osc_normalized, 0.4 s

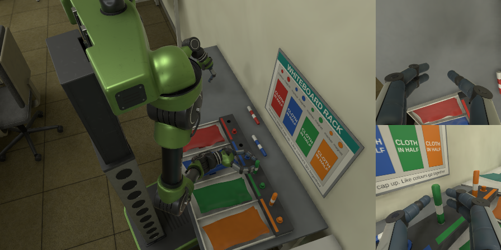R 408 -230 111, 70 -72 -2, -72 -70 -5, 30, tips 0 -24 145, 12 22 146, -12 23 146. L 486 338 137, 0 0 -100, 76 -65 0, 35, tips 0 27 146, 12 -26 147, -12 -25 146. Base. Camera -95 -694 1227, 25 57 -78, 88 -46 -6

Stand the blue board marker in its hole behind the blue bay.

[-0.019, 0.128, 0.056, 0.250, 0.062, -0.105, 0.53, 0.000, 0.000, 0.000, 0.000, 0.000, 0.000, 0.000, 0.000, 0.000, 0.000, 0.000, 0.000, 0.000, 0.000, 0.000, 0.45, 0.000, 0.000, 0.000, 0.000, 0.000, 0.000, 0.000, 0.000, 0.000, 0.000, 0.000, 0.000]
